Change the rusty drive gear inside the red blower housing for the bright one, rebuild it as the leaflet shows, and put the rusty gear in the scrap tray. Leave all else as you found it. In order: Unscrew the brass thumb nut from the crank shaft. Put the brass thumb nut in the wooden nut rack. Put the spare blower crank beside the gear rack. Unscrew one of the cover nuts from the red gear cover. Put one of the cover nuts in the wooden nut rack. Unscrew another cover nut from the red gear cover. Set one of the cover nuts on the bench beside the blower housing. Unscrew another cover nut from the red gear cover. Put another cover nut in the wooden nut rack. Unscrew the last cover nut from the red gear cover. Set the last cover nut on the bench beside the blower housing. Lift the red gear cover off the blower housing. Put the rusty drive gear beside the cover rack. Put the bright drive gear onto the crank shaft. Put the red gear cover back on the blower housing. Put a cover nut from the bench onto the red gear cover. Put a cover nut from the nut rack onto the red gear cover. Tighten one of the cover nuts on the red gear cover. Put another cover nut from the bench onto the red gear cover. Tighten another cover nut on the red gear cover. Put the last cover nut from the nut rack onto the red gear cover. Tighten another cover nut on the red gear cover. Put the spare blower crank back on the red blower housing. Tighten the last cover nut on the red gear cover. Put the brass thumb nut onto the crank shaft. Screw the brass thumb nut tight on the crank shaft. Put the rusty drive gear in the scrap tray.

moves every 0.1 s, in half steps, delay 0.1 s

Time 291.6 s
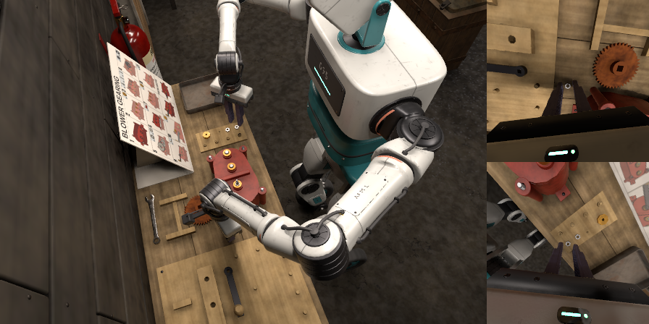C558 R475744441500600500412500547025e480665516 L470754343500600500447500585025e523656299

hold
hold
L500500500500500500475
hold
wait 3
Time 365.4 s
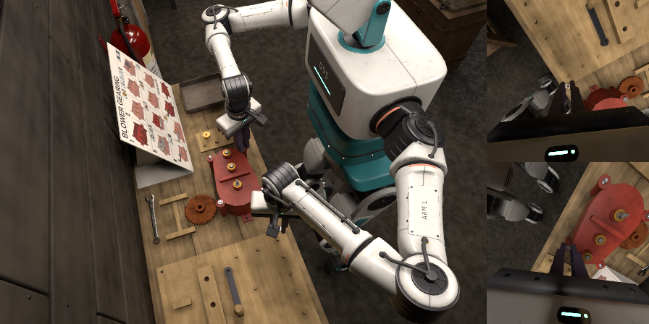C558 R482733407500600500418500443014e467672480 L507725335500600501400500508012e558648280

hold
hold
R500500500500500500515
R500500500500500500507
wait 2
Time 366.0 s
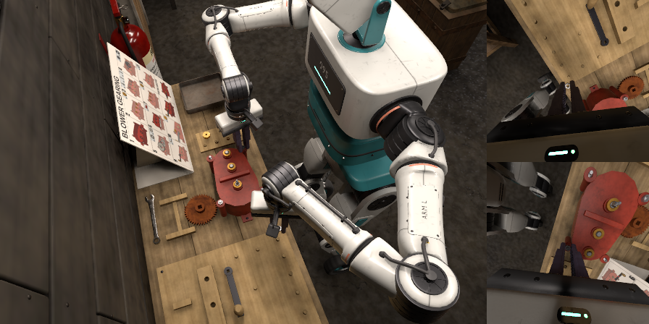C558 R482733407500600500412500452014e467672480 L507725335500600501400500508012e558647280

hold
hold
R500500500500474500500
R500500500500426500500
R500500500500394500500
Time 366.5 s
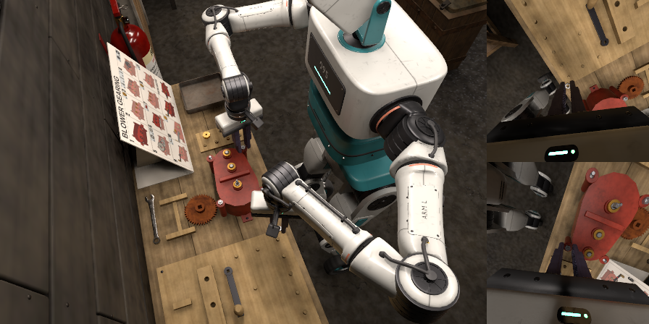C558 R482733407500600500416500446021e467672480 L507725335500600501400500508012e558647280

R500500500500384500500
R500500500500384500500
R500500500500384500500
R500500500500382500500
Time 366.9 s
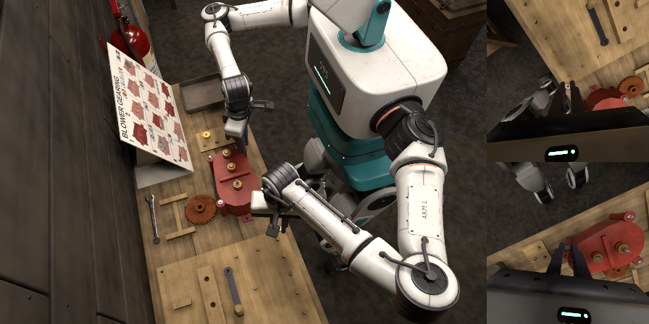C558 R482733406500600500484500401021e467669480 L507725335500600501400500508012e558647280

R500500500500382500500e498486502
R500500500500384500500
R500500500500384500500
R500500500500384498500
